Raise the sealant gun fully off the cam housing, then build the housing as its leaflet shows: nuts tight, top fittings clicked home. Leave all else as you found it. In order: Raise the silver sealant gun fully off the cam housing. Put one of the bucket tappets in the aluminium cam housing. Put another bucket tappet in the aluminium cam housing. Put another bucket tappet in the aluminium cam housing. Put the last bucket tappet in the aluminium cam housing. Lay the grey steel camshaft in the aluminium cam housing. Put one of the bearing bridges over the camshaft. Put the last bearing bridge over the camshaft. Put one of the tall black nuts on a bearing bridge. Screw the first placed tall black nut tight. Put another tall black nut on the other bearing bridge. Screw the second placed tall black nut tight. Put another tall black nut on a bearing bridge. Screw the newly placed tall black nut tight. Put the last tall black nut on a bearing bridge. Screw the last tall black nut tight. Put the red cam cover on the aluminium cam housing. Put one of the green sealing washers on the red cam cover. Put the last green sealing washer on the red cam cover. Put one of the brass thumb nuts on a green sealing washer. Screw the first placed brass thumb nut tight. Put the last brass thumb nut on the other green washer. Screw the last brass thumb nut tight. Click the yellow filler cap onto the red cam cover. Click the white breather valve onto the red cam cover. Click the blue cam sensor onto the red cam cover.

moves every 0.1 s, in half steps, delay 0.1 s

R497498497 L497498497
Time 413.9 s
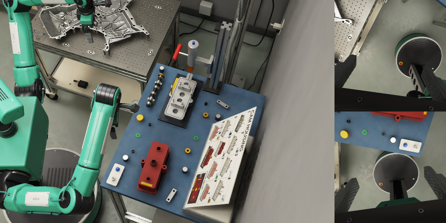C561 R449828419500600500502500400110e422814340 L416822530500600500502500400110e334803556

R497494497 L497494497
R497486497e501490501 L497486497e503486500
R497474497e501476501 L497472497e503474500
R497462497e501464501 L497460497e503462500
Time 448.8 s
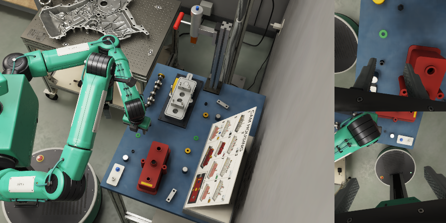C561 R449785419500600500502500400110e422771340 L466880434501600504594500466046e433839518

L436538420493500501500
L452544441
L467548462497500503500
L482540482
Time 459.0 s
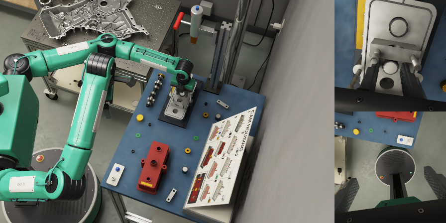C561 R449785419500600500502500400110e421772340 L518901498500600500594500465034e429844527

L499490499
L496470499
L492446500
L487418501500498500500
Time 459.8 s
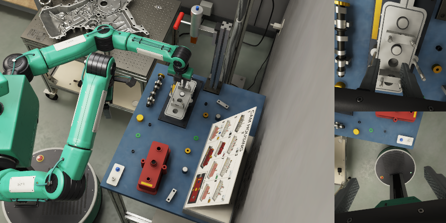C561 R449785419500600500502500400110e421772340 L514878499501600500595499468034e427835532

L455398514501494501512e482460527
Re499500501 L451402516499494501500e480462528
L448406519499492501500e480462528
L452414517500492500500e480450526
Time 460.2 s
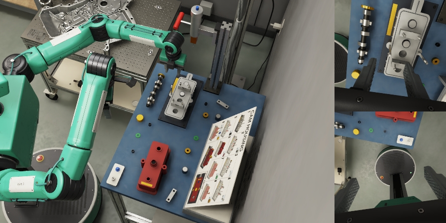C561 R449785419500600500502500400110e421772340 L504857503500600500596500472046e422826539

L456428516501494501500e473444524
L465442513e477446517
L473456507499496501500e489466509
L482470502e493480504
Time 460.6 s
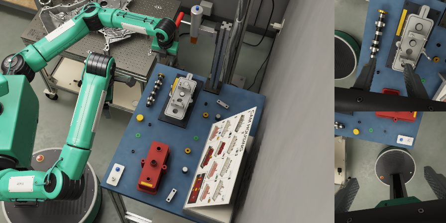C561 R448785419500600500502500400110e421771340 L496843506500600500597500475046e417816546

L489484500e497488500
Le501492496
hold
hold
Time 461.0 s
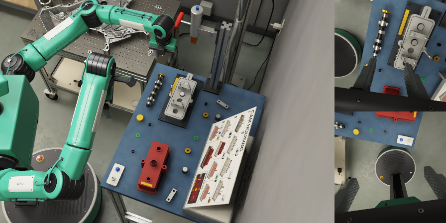C561 R449785419500600500502500400110e421771340 L495841507500600499597500476046e415812547

hold
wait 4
B501499498
B506496490
L499498496 B516491474
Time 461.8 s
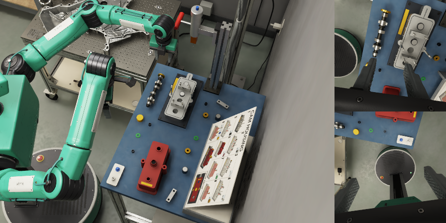C561 R449785418500600500502500400110e421771340 L495841506500600499597500476046e415812547

B526485457
B534479444
B539475434
L497496494503500500500 B541474431
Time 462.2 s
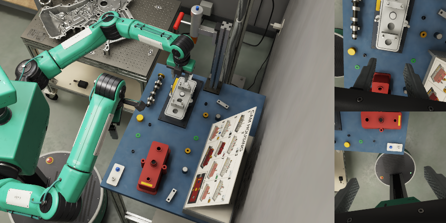C561 R459785395500600500488500401110e421772323 L517841475499600499593500463046e439812529

B540474432
B536477439
B529482450
B520488466
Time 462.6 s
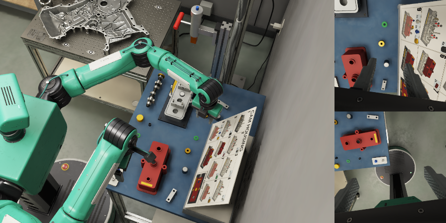C561 R468785359500600500470500405110e416771296 L539841427499600501585501447046e473812495

B510494483
hold
hold
hold
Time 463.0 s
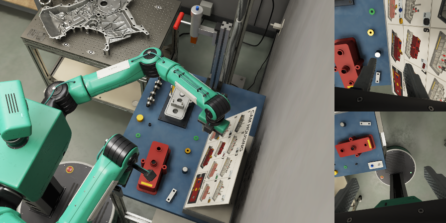C561 R468785351500600500466500406110e414771287 L543840416500600501582501443046e483812483

hold
hold
hold
hold
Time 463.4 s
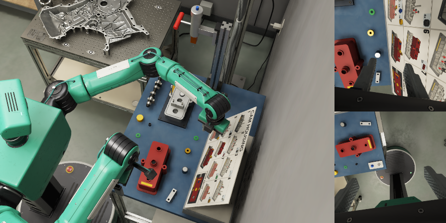C561 R469785351500600500466500406110e414771288 L543841416499600500582501443046e483812482

hold
hold
hold
Re504496496 L504510518e500500508
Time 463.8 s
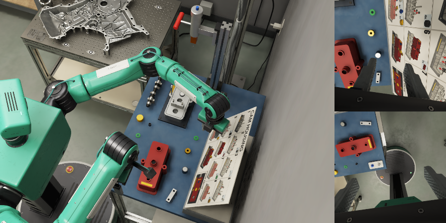C561 R468785351500600500466500406110e414771288 L543841417500600500582500443046e483812483

L512520542
L520532568
L526540585
L532544593
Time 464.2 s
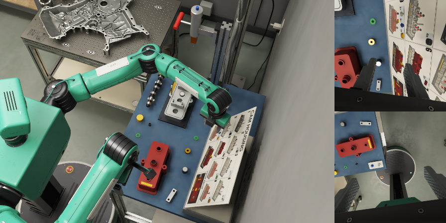C561 R468785351500600500466500406110e414770287 L546846427500600500582500443046e481813488

L532546593
L527550592e485520535
L526552590e486518531
L526558588e489524526
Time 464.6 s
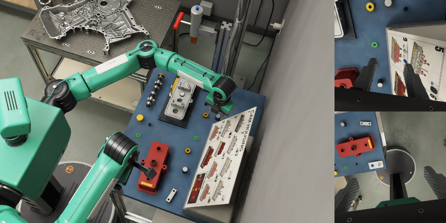C561 R468785351500600500466500406110e414770287 L553857447499600500582501443046e478819497

L526568582e492528520
L522576572
L519580561
L516586547
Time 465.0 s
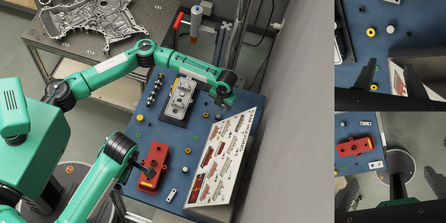C561 R468785351500600500466500406110e414770287 L559872463499600500582501443046e475824503

L511584531500502497500
L504576518
L500560511
L500540503
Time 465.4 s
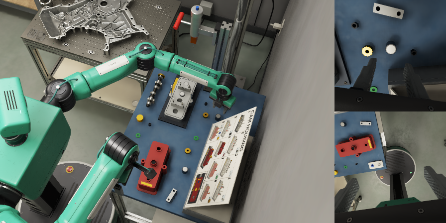C561 R468785351500600500466500406110e414770287 L562889470500600500582500442046e474831504

L499524499
Le504500493
hold
hold
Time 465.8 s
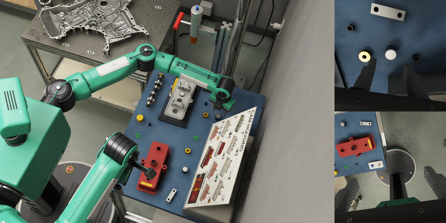C561 R468785351500600500466500406110e414770287 L562894470500600500582500442046e474834504

hold
L497498500
hold
L499498499
hold
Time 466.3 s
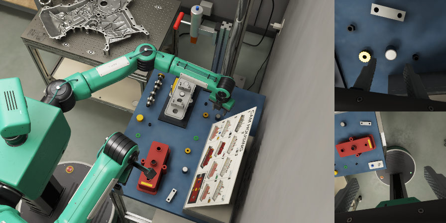C561 R468785351500600500466500406110e414770287 L562894470500600500582500442046e474833504

hold
hold
L499518499
L501538499500498500500
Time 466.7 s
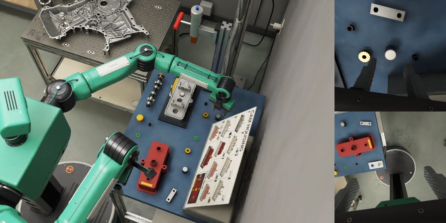C561 R468785351500600500466500406110e414770287 L562894470500600500582500442046e474833504

L501550499
L500546500
L497536500
L497522500
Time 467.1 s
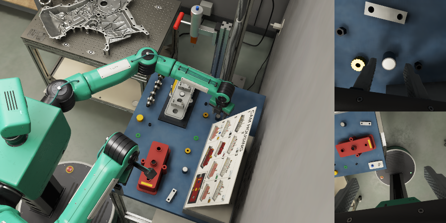C561 R468785351500600500466500406110e414770287 L563905470500600500582500443046e475837502

L497508500
hold
hold
L497496497500500500460
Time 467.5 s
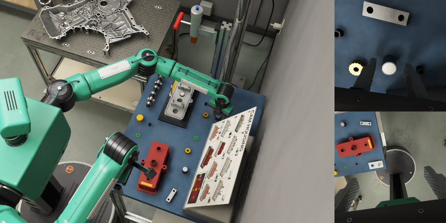C561 R468785351500600500466500406110e414770287 L563907470500600500582500443046e475839502

L497496497500500500460
L497496500500500500464
L497498500
hold
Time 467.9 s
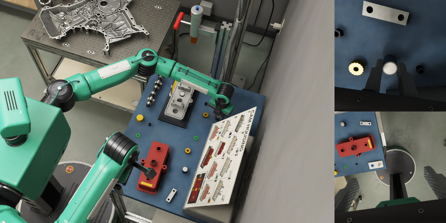C561 R468785351500600500466500406110e414770287 L563907470500600500582500443024e475839502

hold
L489468497
L476438496e493470518
L448418496
L419418496
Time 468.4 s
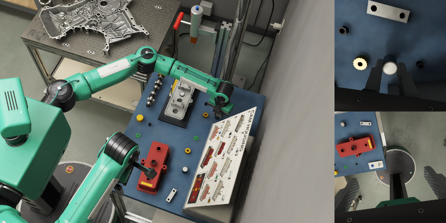C561 R469785351500600500466500406110e414770287 L561901470500600500582500443024e474836504

L402426499
L398436503
L400442519
L404440534
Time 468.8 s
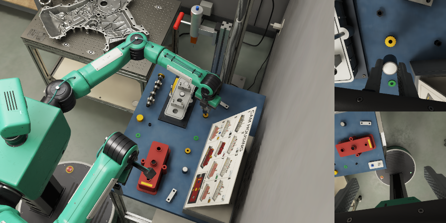C561 R468785351500600500466500406110e414771287 L543886470501600500582499443024e463831519

L411442553
L420448564
L432478565
L441512560
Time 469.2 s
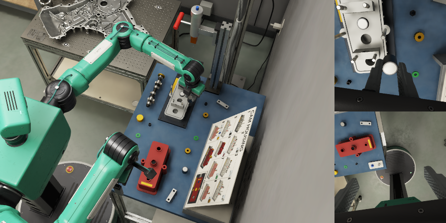C561 R468785351500600500466500406110e414771287 L525875480501600500582499443024e448829532

L459542541
L476556521
L487556507
L492548503
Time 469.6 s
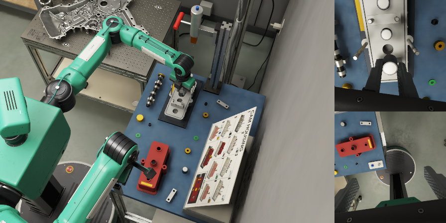C561 R468785351500600500466500406110e414771287 L516882489500600500582500443024e437830539

L494538500
L496530499
L497516497
L497508497
